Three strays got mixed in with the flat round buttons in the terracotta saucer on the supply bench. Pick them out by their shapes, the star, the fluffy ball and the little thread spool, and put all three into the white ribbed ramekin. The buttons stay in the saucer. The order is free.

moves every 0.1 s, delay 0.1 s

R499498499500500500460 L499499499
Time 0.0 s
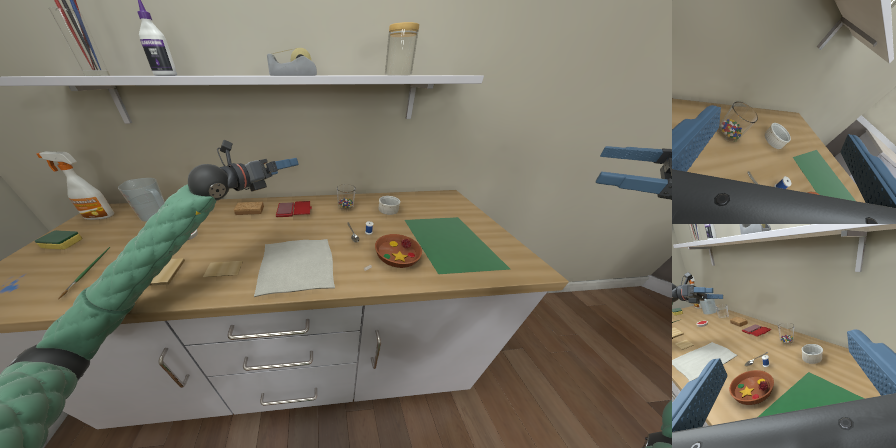C534 R631535359427507568566482573110e658644269 L463556414568507573568456441110e352624302

R494502504498502500460
R486507513495506500460 L499498498
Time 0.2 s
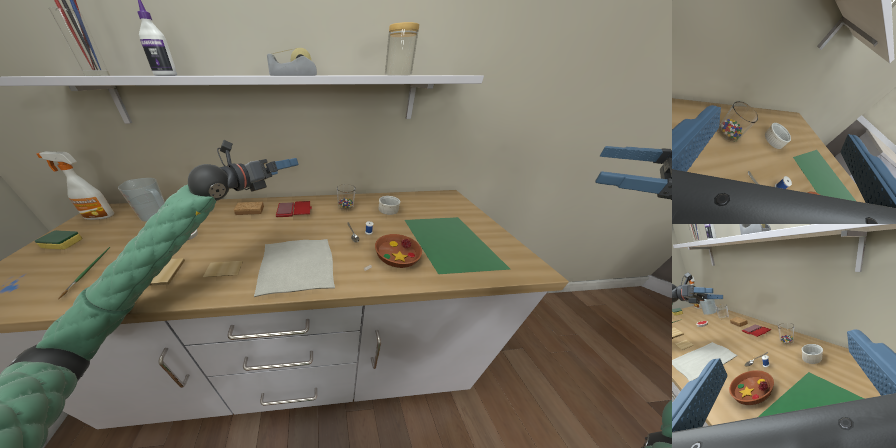C534 R630535359427507568566482573110e658644269 L463556415568507573568456441110e352624302

R478512522492511500500
R472515528490514500500
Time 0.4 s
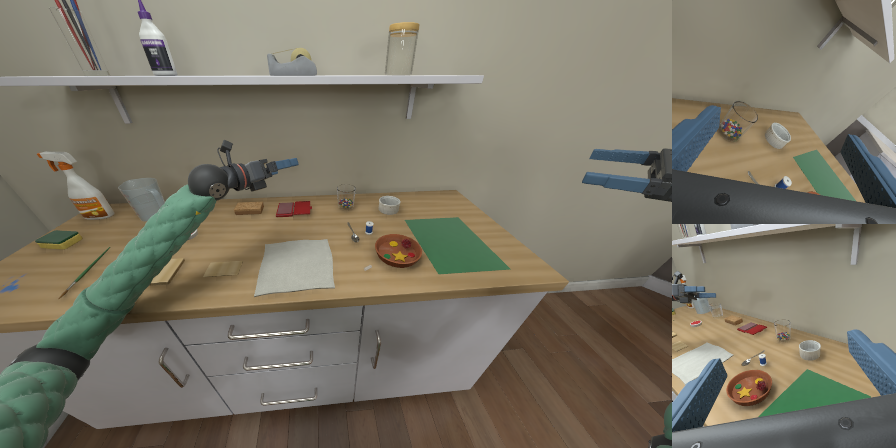C534 R627538363431511572570486570110e658644268 L463556414568507573568456441110e352624302

R468518530489515500500
R467519530489515500460e512486501
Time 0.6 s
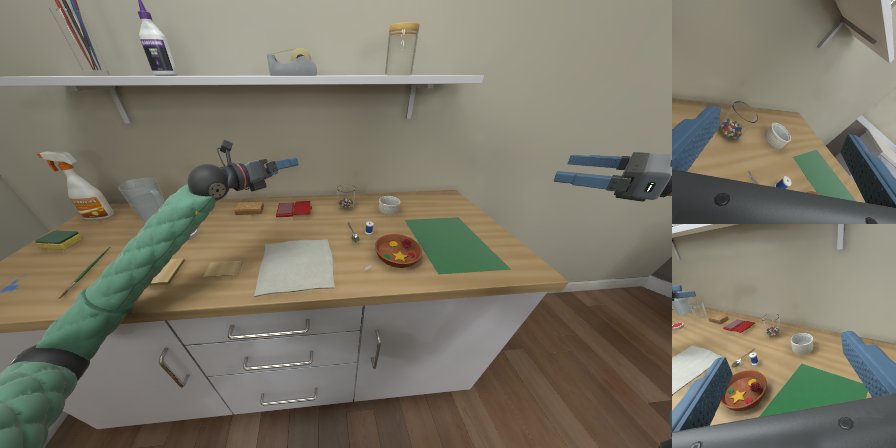C534 R621541370439516577577491563089e660642266 L463556414568507573568456441110e352624302

R465520528488516500476e512483506
R464520526488516500500e514478511
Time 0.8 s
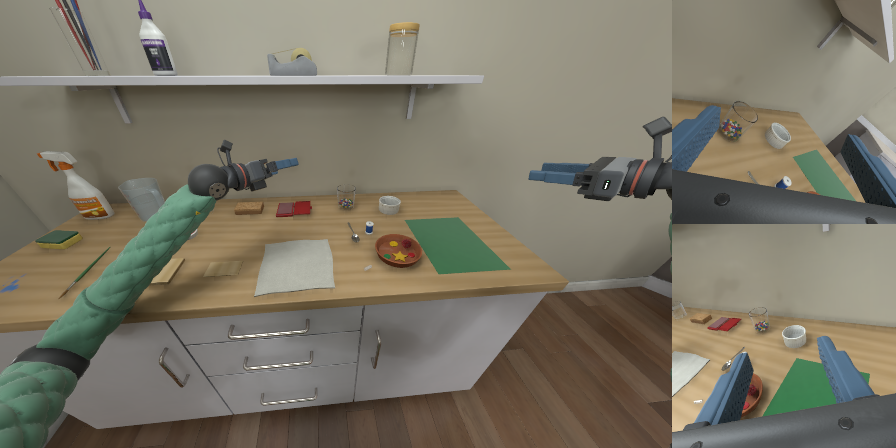C534 R614546376447523582584496555054e663639266 L463556414568507573568456441110e352624302

R464520524488516500500e514475516
R462521522488516501500
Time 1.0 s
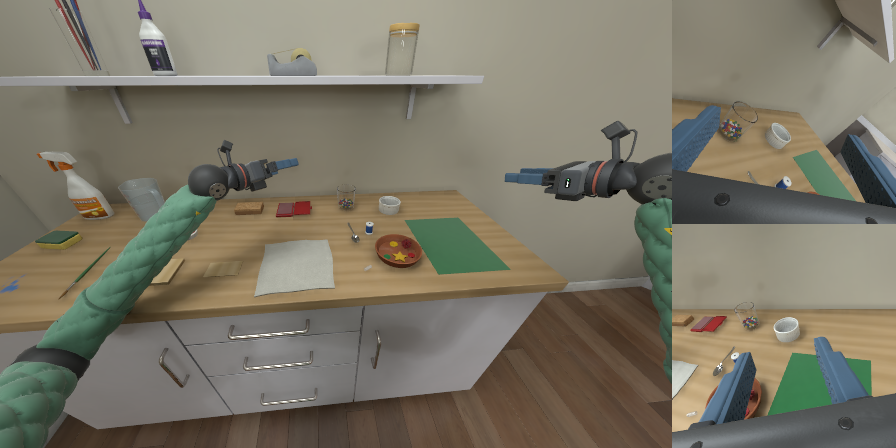C534 R608550381455529584588500548055e666635268 L463556414568507573568456441110e352624302

R460520518488515501500
R458522515488516500500
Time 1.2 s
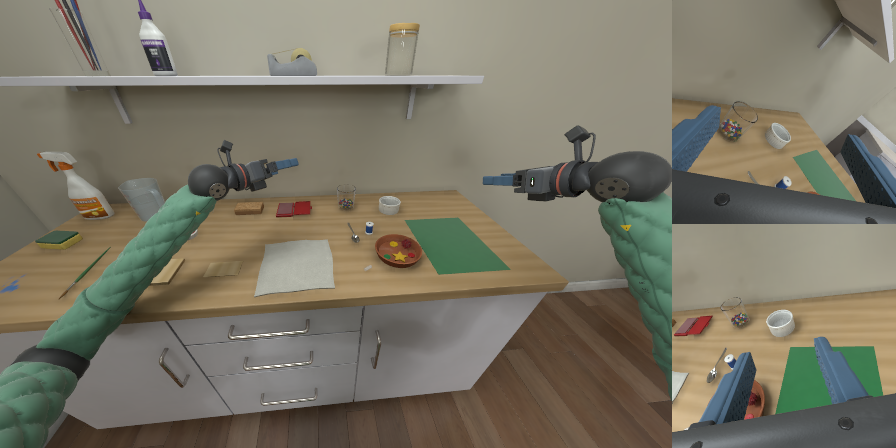C534 R601554386464536586593504537055e668629272 L463556414568507573568456441110e352624302

R458521510488516500500e493481547
R457521505488516500500e482490554
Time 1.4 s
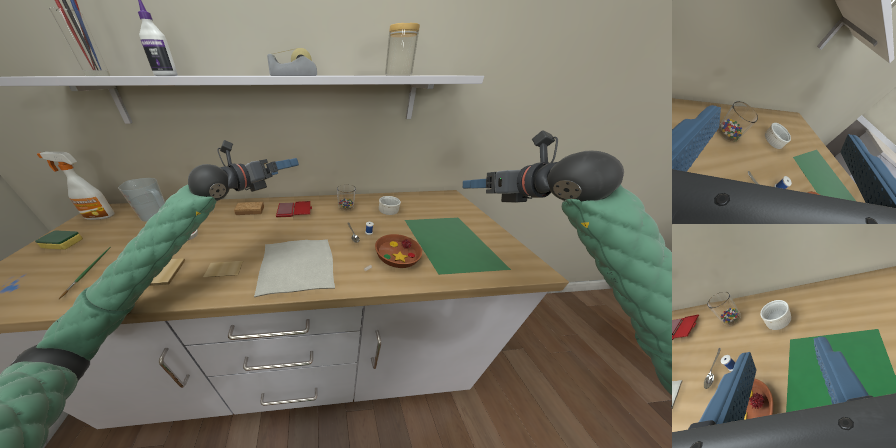C534 R590561390477546586597507522055e669624279 L463556414568507573568456441110e352624302

R456520499488515500500e473497557
R456519492488515500500e470496556
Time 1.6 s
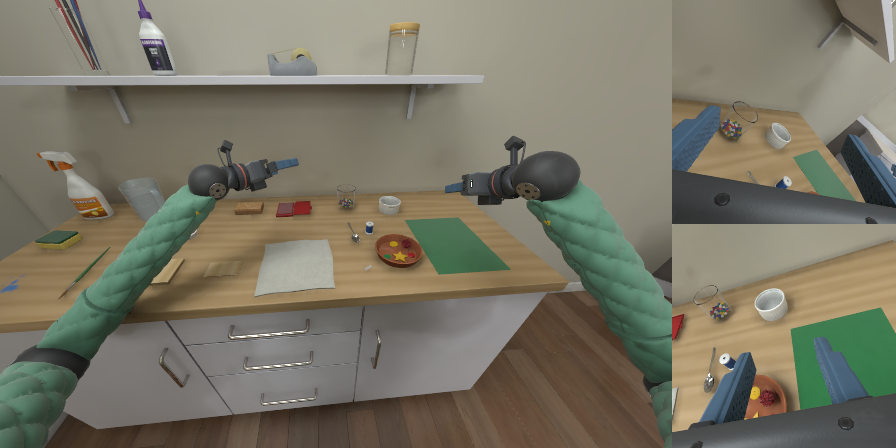C534 R581566391487553584599509510055e666621290 L463556414568507573568456441110e352624302

R457519486488515500500e478483550
R458518481488515500500e486470546
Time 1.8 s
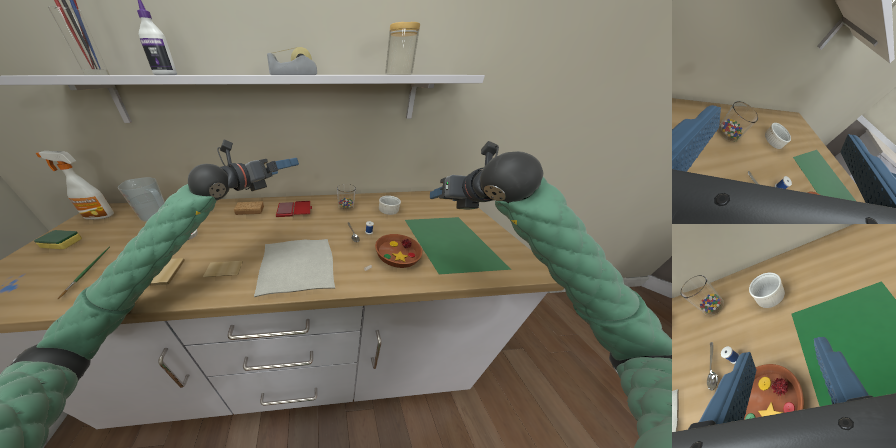C534 R574569389493558581600510501055e660620301 L463556414568507573568456441110e353624301

R463518480489514500500e487468541
R466520482489512501500e484474537
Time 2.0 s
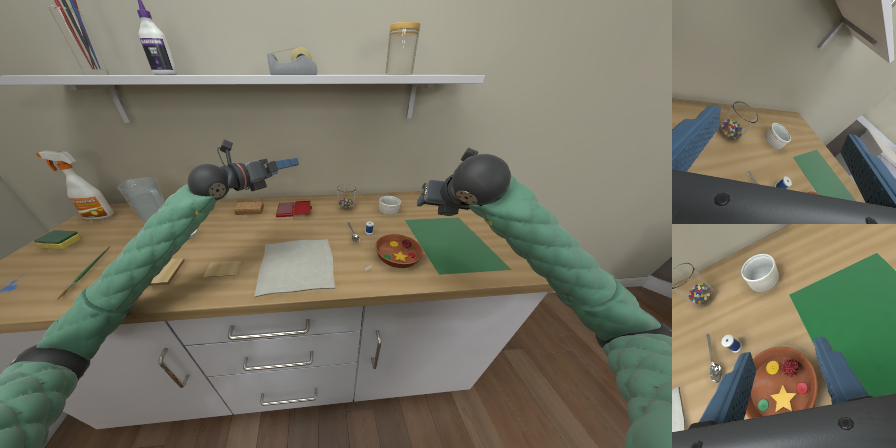C534 R564574385504566575599509486055e658614310 L463556414568507573568456441110e353624301

R469521485489511501500e488471533
R472523488490511501500e495459528
